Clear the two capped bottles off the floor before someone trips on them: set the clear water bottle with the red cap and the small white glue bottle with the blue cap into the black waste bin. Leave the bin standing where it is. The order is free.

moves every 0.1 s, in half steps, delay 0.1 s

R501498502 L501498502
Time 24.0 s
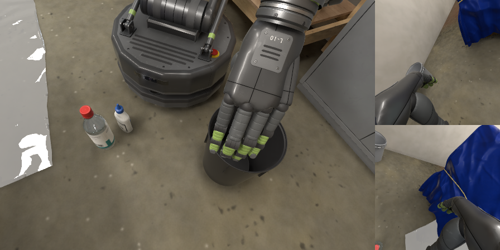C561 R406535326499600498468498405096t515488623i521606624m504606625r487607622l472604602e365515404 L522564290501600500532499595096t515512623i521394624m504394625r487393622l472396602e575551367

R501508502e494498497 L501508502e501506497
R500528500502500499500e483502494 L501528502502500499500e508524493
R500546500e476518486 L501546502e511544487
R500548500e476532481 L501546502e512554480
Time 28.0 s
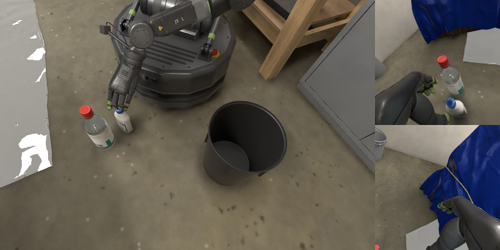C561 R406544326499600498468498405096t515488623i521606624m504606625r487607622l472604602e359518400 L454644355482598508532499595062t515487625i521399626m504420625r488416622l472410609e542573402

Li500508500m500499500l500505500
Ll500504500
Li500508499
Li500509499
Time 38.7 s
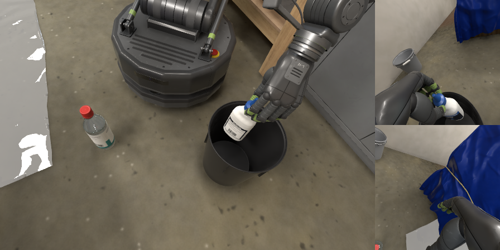C561 R406544326499600498468498405096t515488623i521606624m504606625r487607622l472604602e359518401 L546593315481598507533499595021t515471624i521434626m504435625r488441622l472438609e619506375

hold
hold
hold
L498504501
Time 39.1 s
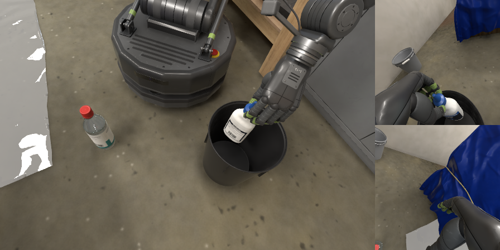C561 R406544326499600498468498405096t515488623i521606624m504606625r487607622l472604602e359518400 L546596315481598507533499595021t515471624i521434626m504435625r488441622l472438609e619508374

L497516499e495512487
L498530501e493524492
L501542502e491534496
L501554502e488550507
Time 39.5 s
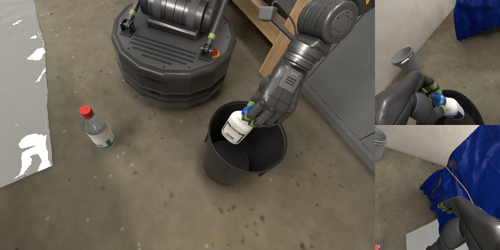C561 R406544326499600498468498405096t515488623i521606624m504606625r487607622l472604602e359518400 L546599315481598507532499595021t515471624i521434626m504435625r488441622l472438609e618510373

L501562502
L500566500
L501566502
L498566501
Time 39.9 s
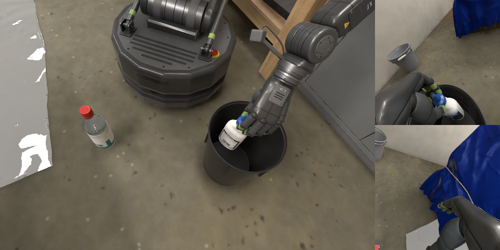C561 R406544326499600498468498405096t515488623i521606624m504606625r487607622l472604602e359519400 L546612315481598508533499595021t515471624i521434626m504435625r488441622l472438609e615521375

L499568503
L498568501
L501564502t502481494i499516495m501507497
L499564503
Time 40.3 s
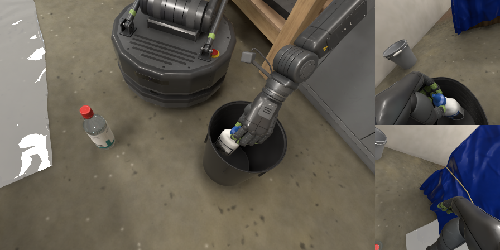C561 R406544326499600498468498405096t515488623i521606624m504606625r487607622l472604602e359519400 L546628315481598508533499595021t515471624i521434626m504435625r488441622l472438609e609535378

L499566503
L501568502
L503566501
L502556499
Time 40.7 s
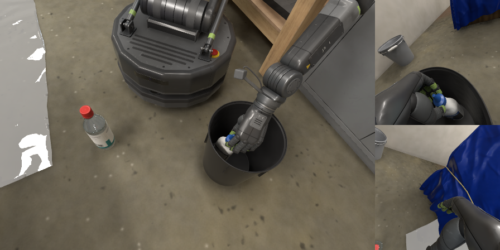C561 R406544326499600498468498405096t515488623i521606624m504606625r487607622l472604602e359519400 L546641316481598508533499595021t515471624i521434626m504436625r488441622l472438609e604542378

L500548500
L501536502
L502524503
L501510502
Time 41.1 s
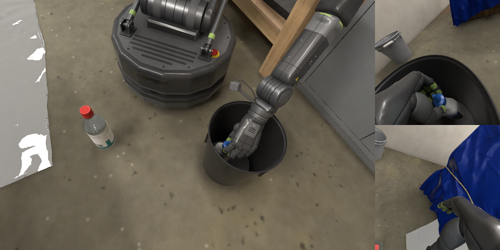C561 R406544326499600498468498405096t515488623i521606624m504606625r487607622l472604602e359519400 L546651316481598508533499595021t515471624i521434626m504436625r488441622l472438609e598548377

hold
hold
hold
L499498503
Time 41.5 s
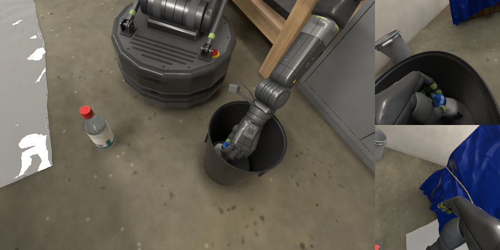C561 R406544326499600498468498405096t515488623i521606624m504606625r487607622l472604602e359519400 L546653316481598507532499595021t515471624i521434626m504436625r488441622l472438609e597550377

L499504503
L501508502m500506498
L500510500
L500510500
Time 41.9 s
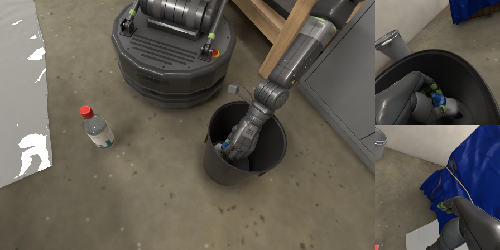C561 R406544326499600498468498405096t515488623i521606624m504606625r487607622l472604602e359519400 L546655316481598507532499595021t515471624i521434626m504436625r488441622l472438609e596550377

L498508501
L500508500
L500508500
L500506500
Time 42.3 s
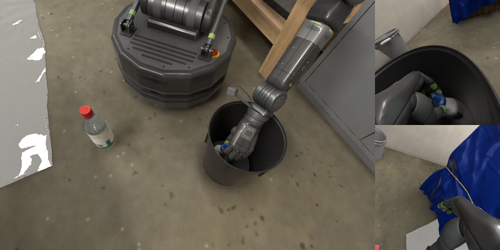C561 R406544326499600498468498405096t515488623i521606624m504606625r487607622l472604602e359519400 L546657316481598507533499595021t515471624i521434626m504436625r488441622l472438609e595552376

L499504503
L498502501
L500502500
L500502500
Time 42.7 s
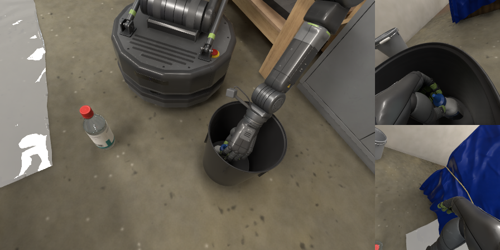C561 R406544326499600498468498405096t515488623i521606624m504606625r487607622l472604602e359519400 L546659316481598507532499595021t515471624i521434626m504436625r488441622l472438609e593553376

L501504502
L498504501
L498504501
L498504501
